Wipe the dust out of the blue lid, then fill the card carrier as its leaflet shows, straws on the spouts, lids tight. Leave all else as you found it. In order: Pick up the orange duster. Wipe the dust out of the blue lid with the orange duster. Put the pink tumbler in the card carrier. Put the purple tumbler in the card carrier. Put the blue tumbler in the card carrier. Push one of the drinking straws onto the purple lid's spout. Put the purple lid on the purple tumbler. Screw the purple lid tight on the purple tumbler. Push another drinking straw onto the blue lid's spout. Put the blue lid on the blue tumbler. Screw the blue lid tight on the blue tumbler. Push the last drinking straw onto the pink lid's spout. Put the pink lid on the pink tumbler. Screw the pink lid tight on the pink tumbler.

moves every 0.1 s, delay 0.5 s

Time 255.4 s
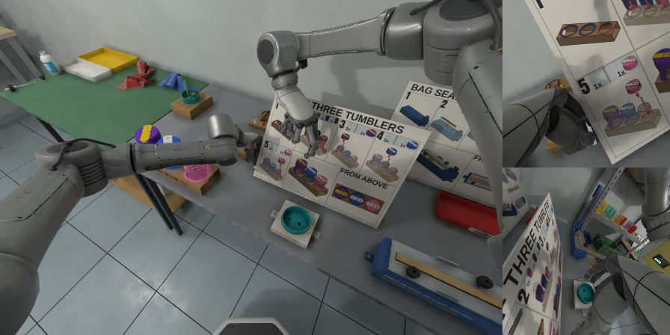C549 R532596360500600499550499414093t510497634i526606636m507606636r489544571e576521328 L505642382518598490449500414008t517459633i525435636m507435635r489457572e407580318

L490499484
L490500484
L490499485
L490499486e489498494
L493495489e492495497
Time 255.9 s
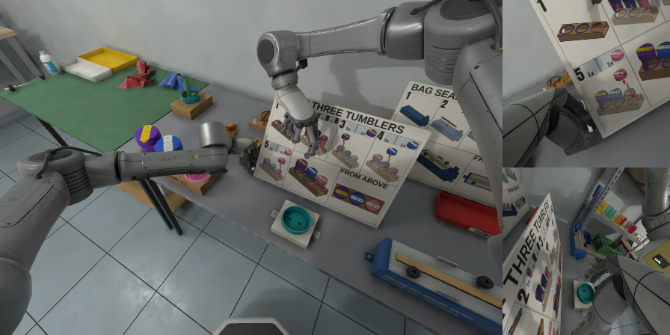C549 R532596360500600499550499414093t510497634i526606636m507606636r490544571e576521328 L500642375518598490449500414014t516466635i525435636m507435635r489457572e401582314

L496491493e495493500
L499488496e497492502
L500485499e499490504
L501475499e498484506
L501464499e497477508
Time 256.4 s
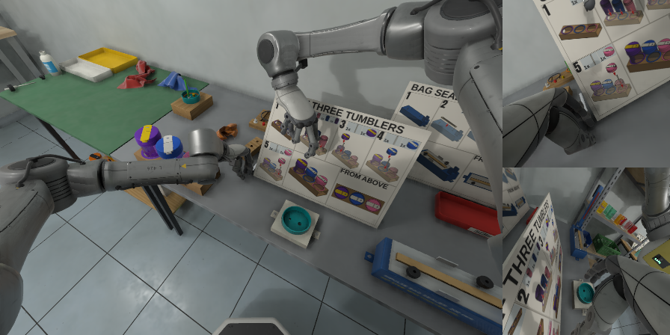C549 R532596360500600499550499414093t510497634i526606636m507606636r490544571e576521328 L494642368518598490449500414013t516464635i525435636m507435635r489457572e394583310

L501454499e497471509
L500449499e496468508
L500446499e497465508
L500447499e499465508
L501453499e499469506
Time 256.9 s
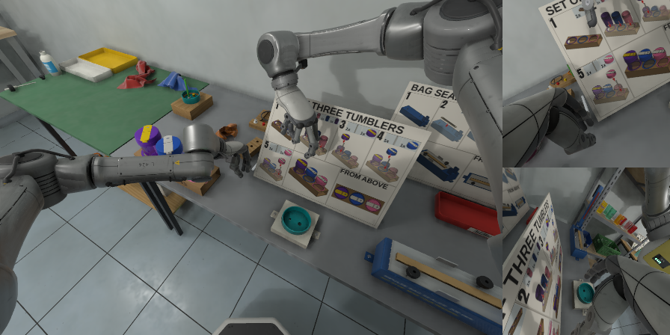C549 R532596360500600499550499414093t510497634i526606636m507606636r490544571e576521328 L493633366518598490449500414013t516464635i525435636m507435635r489457572e391575311

L501462499e501475505
L501478499e501485503
hold
hold
hold
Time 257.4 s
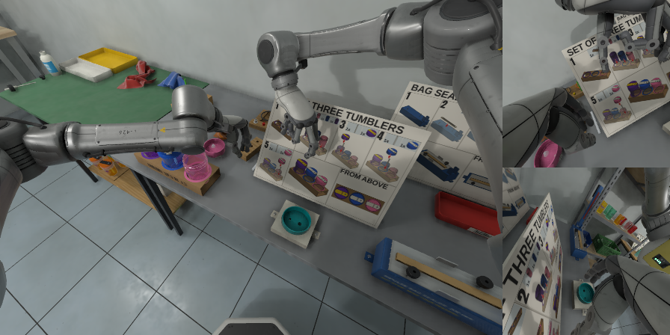C549 R532596360500600499550499414093t510497634i526606636m507606636r490544571e576521328 L493609366518598490449501414013t516464635i525435636m507435635r489457572e389561314

hold
hold
L501499498
hold
L501499499
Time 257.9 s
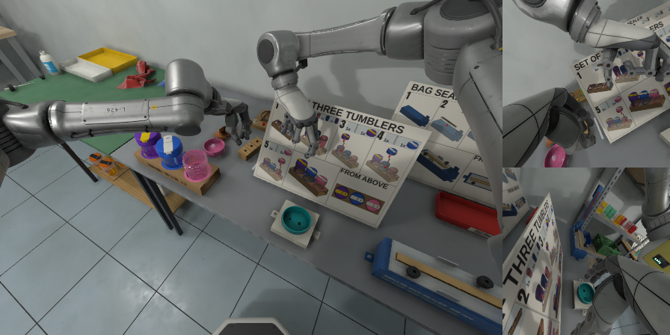C549 R532596360500600499550499414093t510497634i526606636m507606636r489544571e576521328 L493599366518598490449500414013t516464635i525435636m507435635r489457572e388554315

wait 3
Lt500501500i500498500m500501500
Lt498511502i499486503m499508494
Lt496527502i499470503m499519474
Lt494539500i496463500m499516457
Lt495533497i493468495m501508456
Lt497522496m501500474
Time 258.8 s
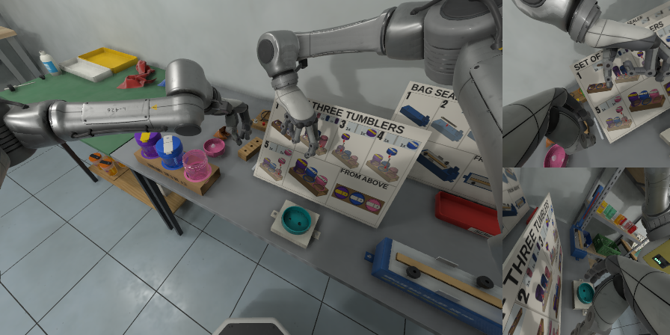C549 R532596360500600499550499414093t510497634i526606636m507606636r489544571e576521328 L493599366518598490449500414013t516464635i525435636m507435635r489457572e389554315

Li495492497m501500490
Lm500499496
hold
L501500500
L502504505
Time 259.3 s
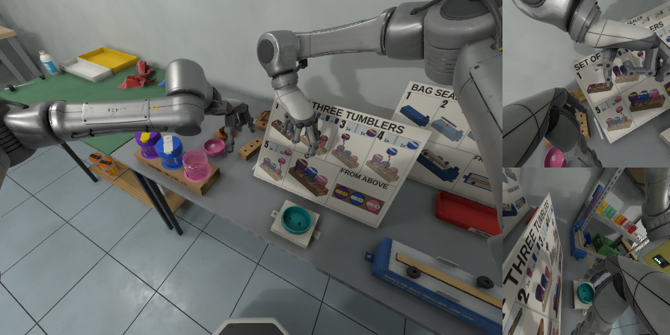C549 R532596360500600499550499414093t510497634i526606636m507606636r489544571e576521328 L493599366518598490449500414068t509506634i519391635m506454584r489457572e389554315

L504510512501499501500
L507518522502498503500
L510525528502497503500
L512532526502498502500
L514537521502499502500
L515540515501499501500
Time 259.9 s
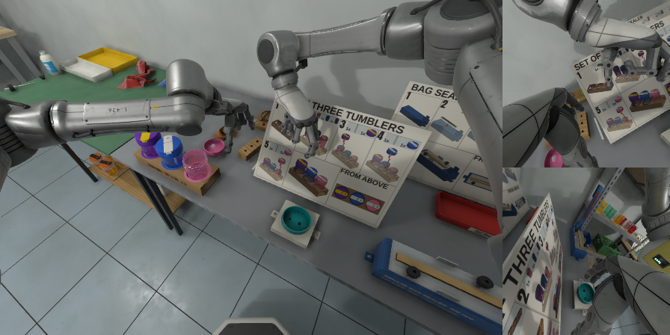C549 R532596360500600499550499414093t510497634i526606636m507606636r490544571e576521328 L494601368517598490449500414074t509510633i517388634m506453580r489457572e390555316

L515538511e523525504
L512530507e517518502
L508520504
L504509501
hold
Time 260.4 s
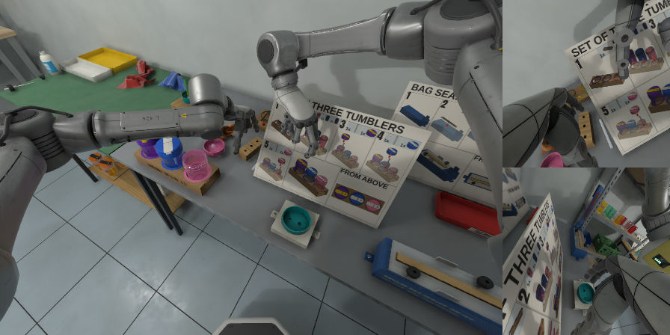C549 R532596360500600499550499414093t510497634i526606636m507606636r489544571e576521327 L499617381513599492452499413074t509510633i517388634m506453580r489457572e402566320

hold
hold
hold
hold
hold
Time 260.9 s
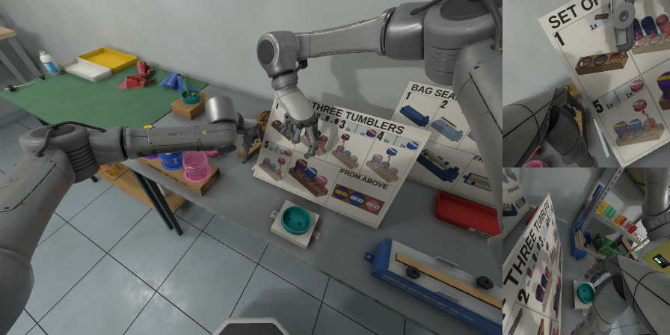C549 R532596359500600499550499414093t510497634i526606636m507606636r489544571e576521327 L504629384513599492452500412074t509510633i517388634m506453580r489457572e407571321

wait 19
L503507500
L506516501
L508523501500501500500
L508524502
L507522501
L505517500
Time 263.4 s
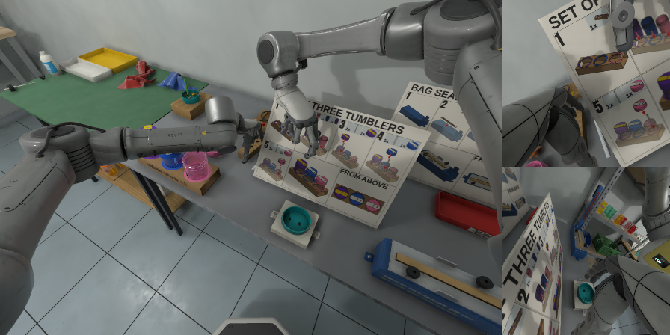C549 R532596360500600499550499414093t510497634i526606636m507606636r489544571e576521328 L504630385514599493452500412074t509510633i517388634m506453580r489457572e408572321

L503512499
L501507499
L500503499
hold
hold
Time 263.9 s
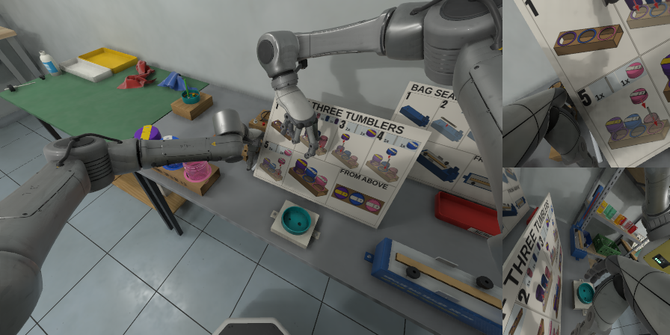C549 R532596359500600499550499414093t510497634i526606636m507606636r490544571e576521327 L508641386513599492451500413074t509510633i517388634m506453580r489457572e413579320

hold
Lt501496501i500507502
Lt501492501i500510502
Lt502490501i500508501
Lt502491500i500504500
Lt500501500i500499500
Lt499499501i500505501m500500498r500500498
